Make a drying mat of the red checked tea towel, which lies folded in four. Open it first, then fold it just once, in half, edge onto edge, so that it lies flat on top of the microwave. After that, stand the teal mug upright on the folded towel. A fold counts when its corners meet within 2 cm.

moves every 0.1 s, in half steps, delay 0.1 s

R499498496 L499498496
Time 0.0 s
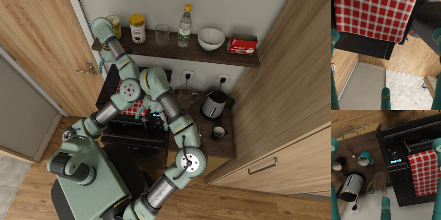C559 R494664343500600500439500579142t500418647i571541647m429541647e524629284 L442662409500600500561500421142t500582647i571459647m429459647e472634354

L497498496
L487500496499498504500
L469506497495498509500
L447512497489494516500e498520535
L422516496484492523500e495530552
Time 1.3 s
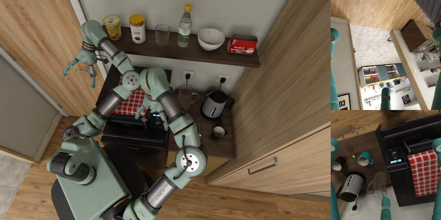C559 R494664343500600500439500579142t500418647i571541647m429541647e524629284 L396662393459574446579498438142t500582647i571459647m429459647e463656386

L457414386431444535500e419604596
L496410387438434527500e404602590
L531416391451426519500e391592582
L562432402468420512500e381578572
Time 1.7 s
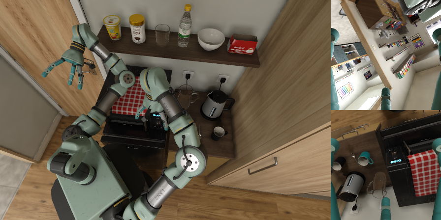C559 R494664343500600500439500579142t500418647i571541647m429541647e524629284 L391648376471544415594496466142t500582647i571459647m429459647e452669398

L582458410487418506500e375566561
L592486425507418505500e363552553
L595516439523422504500e359536543
Re501500506 L590540456538430507500e357524531
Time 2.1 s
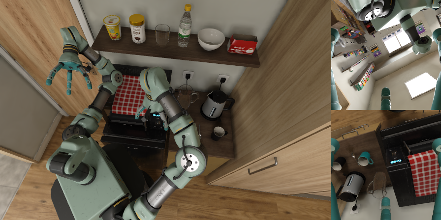C559 R494664343500600500439500579142t500418647i571541647m429541647e524629284 L406641362512538408599499513142t500582647i571459647m429459647e431681410

L582564471547438512500e360518523
L571578487550446518500e358512513
L555588500550454520500e363506504
L539594511549462524500e369504497
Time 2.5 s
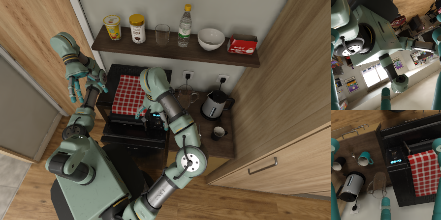C559 R494664343500600500439500579142t500418647i571541647m429541647e525629284 L421653359538561431588498547142t500582647i571459647m429459647e408684414

L522596519547470526500e378500485
L506594523544478529500e383496480
L492590522540484530500
L479584518535490528500
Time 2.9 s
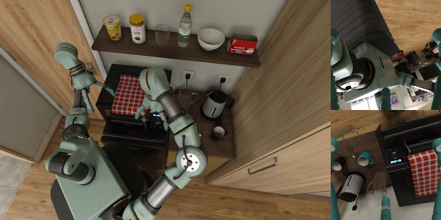C559 R494664343500600500439500579142t500418647i571541647m429541647e525629284 L425670363537583457580496560142t500582647i571459647m429459647e387683413

L472574513529494527500
L467564510525498526500
L468554506518500523500
L470542503516500520500
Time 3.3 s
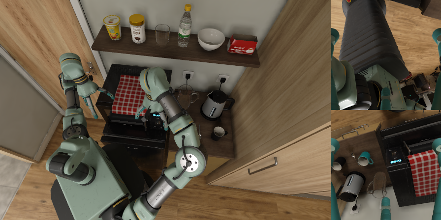C559 R494664343500600500439500579142t500418647i571541647m429541647e524629284 L419685367522594475578498562142t500582647i571459647m429459647e370682409

L476532500511500514500
L482520499508500511500
hold
L497502496
